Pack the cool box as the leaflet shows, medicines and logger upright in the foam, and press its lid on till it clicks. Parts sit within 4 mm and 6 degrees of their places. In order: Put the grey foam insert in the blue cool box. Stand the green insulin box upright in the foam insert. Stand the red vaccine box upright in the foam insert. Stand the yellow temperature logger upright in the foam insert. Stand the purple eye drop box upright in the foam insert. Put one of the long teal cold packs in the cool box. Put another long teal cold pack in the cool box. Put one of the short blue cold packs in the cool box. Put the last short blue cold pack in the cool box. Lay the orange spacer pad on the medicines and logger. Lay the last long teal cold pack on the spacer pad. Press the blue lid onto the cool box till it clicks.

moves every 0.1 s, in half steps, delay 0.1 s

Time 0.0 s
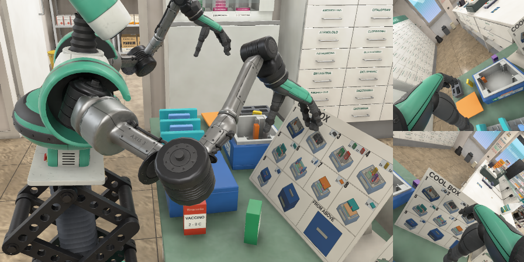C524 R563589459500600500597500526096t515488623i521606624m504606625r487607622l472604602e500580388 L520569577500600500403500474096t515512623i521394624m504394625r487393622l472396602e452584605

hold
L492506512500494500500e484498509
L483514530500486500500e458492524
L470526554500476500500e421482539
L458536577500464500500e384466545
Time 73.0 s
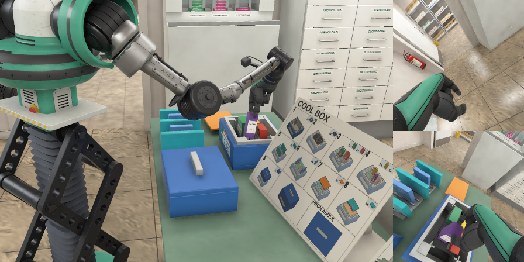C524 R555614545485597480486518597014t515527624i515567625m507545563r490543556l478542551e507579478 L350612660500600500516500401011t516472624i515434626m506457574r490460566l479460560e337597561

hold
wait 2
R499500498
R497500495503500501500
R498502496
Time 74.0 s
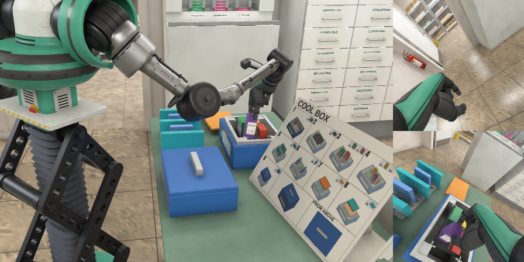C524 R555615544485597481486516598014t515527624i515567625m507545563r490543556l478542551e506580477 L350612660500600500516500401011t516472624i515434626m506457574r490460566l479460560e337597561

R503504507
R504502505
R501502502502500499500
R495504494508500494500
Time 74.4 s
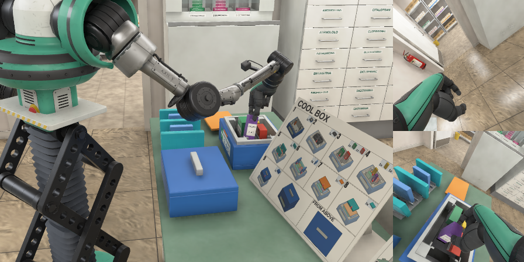C524 R555617545485597481486516598014t515527624i515567625m507545563r490543556l478542551e507580478 L350612660500600500516500401011t516472624i515434626m506457574r490460566l479460560e337597561

R489508485515500489500
R486512480517500485500
R484516481520500486500
R485518483518500487500
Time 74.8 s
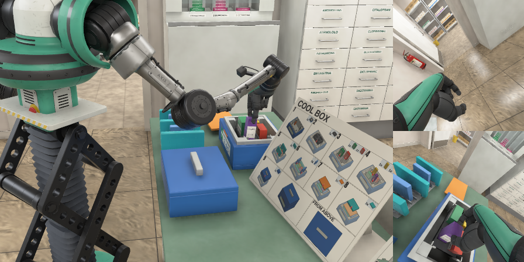C524 R553619543493599492487507599014t515527624i515567625m507545563r490543556l478542551e500586469 L350612660500600500516500401011t516472624i515434626m506457574r490460566l479460560e337597561

R489520485515500489500
R491512491510500493500
hold
R500500500
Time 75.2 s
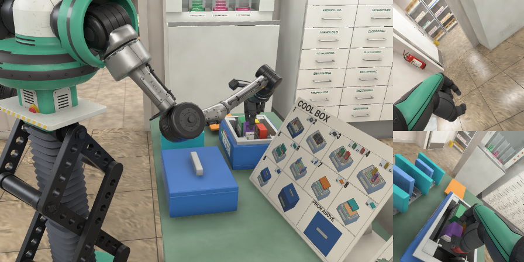C524 R551622540500600501487499599014t515527624i515567625m507545563r490543556l478542551e495590463 L350612660500600500516500401011t516472624i515434626m506457574r490460566l479460560e337597561

hold
R500502500
R500514500
R499526498
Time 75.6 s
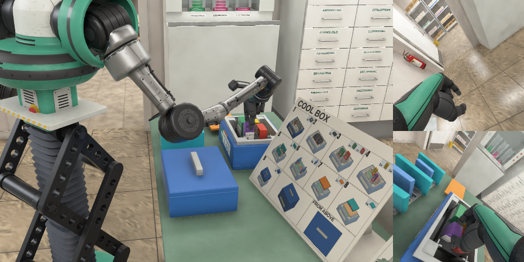C524 R552622540500600501487499599014t515527624i515567625m507545563r490543556l478542551e496590464 L350612660500600500516500401011t516472624i515434626m506457574r490460566l479460560e337597561

R499526498
R499516498t503523493i504477492
R500510500t501508498i501492498
Rt500499500i500501500
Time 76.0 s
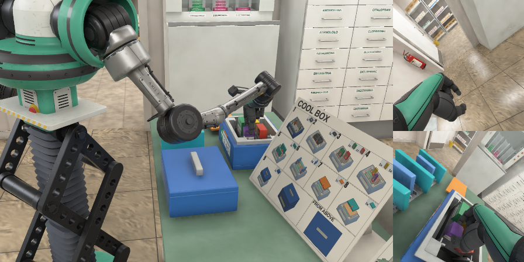C524 R552627540500600501487498599014t515527624i516567625m507545563r490543556l478542551e495590464 L350612660500600500516500401011t516472624i515434626m506457574r490460566l479460560e337597561

Rt500499500
Rt500499500i500501500
R500498500t500498500i500502500
R498490501t500494500i500505500m500500502r500499501l500499501
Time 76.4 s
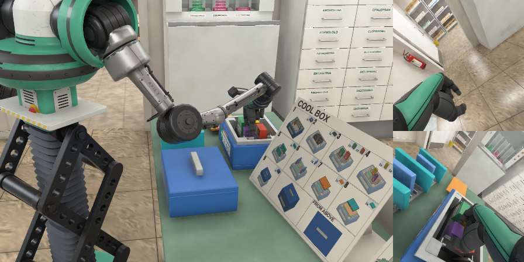C524 R552627540500600501487499599018t515525624i515570626m507545563r490543556l478542551e495590464 L350612660500600500516500401011t516472624i515434626m506457574r490460566l479460560e337597561

R495472503i500505500m500499506r500500503l500500503
R489456509t500497500i500502500m500498507r500499505l500499504
R463448530i500499500m500499507r500499503l501498506
R438448551m500500505r500498505
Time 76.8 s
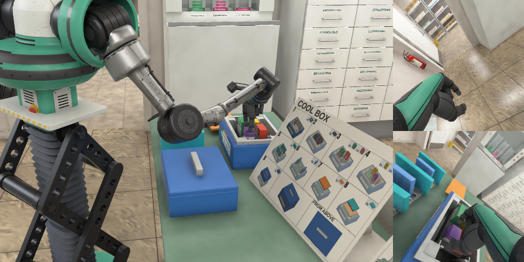C524 R550621542500600501487499599024t514520624i515574626m507543570r490542560l478541555e495590464 L350612660500600500516500401011t516472624i515434626m506457574r490460566l479460560e337597561

R421452563498500501500r500499504l500500502
R421458563r500498503l500500502
R434468553500502500500m500501501r500500502
R453478537r500500502
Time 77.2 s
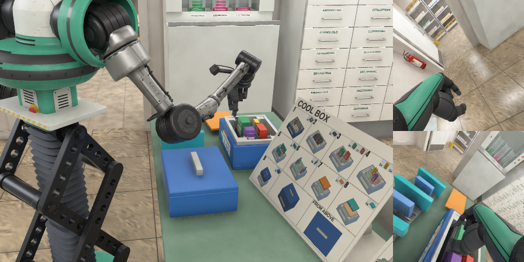C524 R534611554500600500487500599024t514520624i515573626m507543573r490540564l478540559e493592468 L350612660500600500516500401011t516472624i515434626m506457574r490460566l479460560e337597561

R475488518500500500500
R494496505l501499500
hold
hold
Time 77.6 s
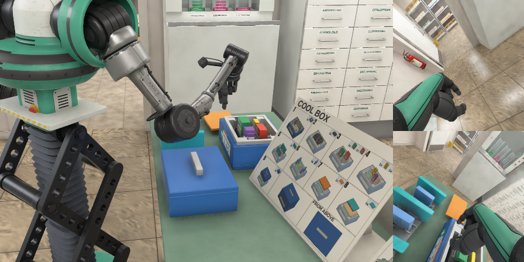C524 R529609558500600500488500599024t514520624i515573626m507544574r490540566l479539560e493592469 L350612660500600500516500401011t516472624i515434626m506457574r490460566l479460560e337597561

hold
Rt500497501i500505501m499500505
Rt500487502i501516502m499504522
Rt501477500i504522500m498526542
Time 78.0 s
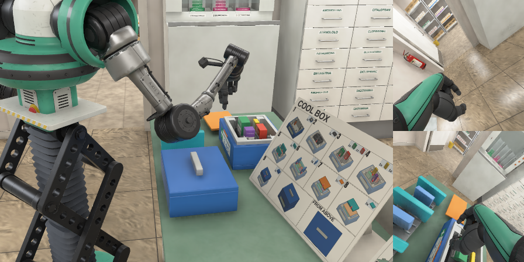C524 R529609558500600500488500599028t514517625i515577626m506543578r490540566l479539559e493592469 L350612660500600500516500401011t516472624i515434626m506457574r490460566l479460560e337597561

Rt501474498i507522498m499551543
Rt501481497i506517497m501551525
Ri505509498m503536506
Rt500497499m502517500
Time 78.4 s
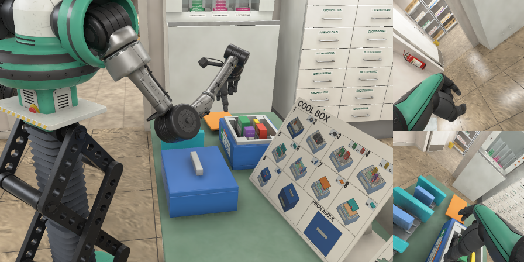C524 R530609558500600500488500599096t515489623i522604625m505595626r490540566l479539559e493592469 L350612660500600500516500401011t516472624i515434626m506457574r490460566l479460560e337597561

hold
R496500502t500502501i500498501m500496500
R484502512t500508502i500492501m500489500
R466504527t500513501i500488501m500489500
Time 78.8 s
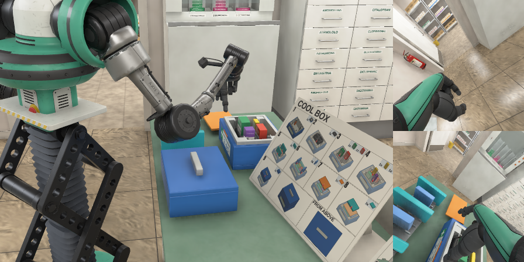C524 R529610558500600500488500599096t515489623i524604625m507603626r490540566l479539559e493592469 L350612660500600500516500401011t516472624i515434626m506457574r490460566l479460560e337597561

R444506546t500513501i500491500m500489500
R428508558i500495498m500489500
R417512563i500493499m500488500
R416512565t500503498i500490499m500488499
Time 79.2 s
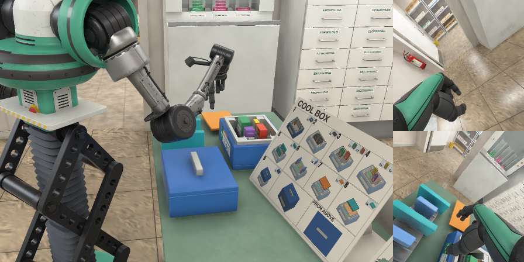C524 R517611568500600500488500599070t515504626i524591626m507587626r490540566l479539559e490594473 L350612660500600500516500401011t516472624i515434626m506457574r490460566l479460560e337597561

R415512568t500507499i500488500m500488500e469516547
R415512568t500510500i500488500m500489500
R416512565500502500500t500511500i500489500m500495500
R422510560t500511500i500495500m500497500
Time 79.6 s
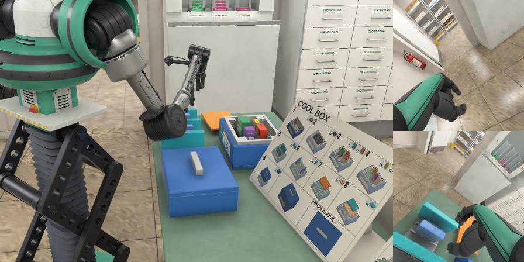C524 R499614582500600500488500599047t515512625i524576625m507572625r490540566l479539559e484597483 L350612660500600500516500401011t516472624i515434626m506457574r490460566l479460560e337598561

R443514544500500500500t500506500i500499500
R467518524t500505499i500496499m500495499r500500499
R484514509t500501500i500498500m500499500r499500500
R495506503t500504500m500499500r499500500
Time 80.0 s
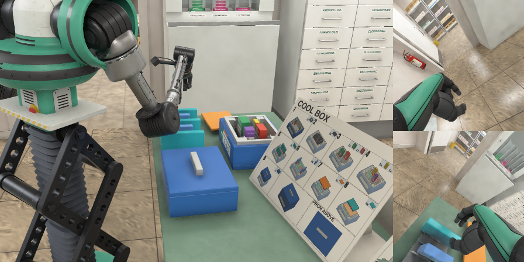C524 R488618591500600499488501599033t516521624i524570625m507569625r490540566l479539559e479598490 L350612660500600500516500401011t516472624i515434626m506457574r490460566l479460560e337598561

Rt500513497i499495499m500495498r500500498l500501498
Rt500502500i500499500m499500500r501500500l500501500
Ri500501501m500503501l500500501
Rr500500501
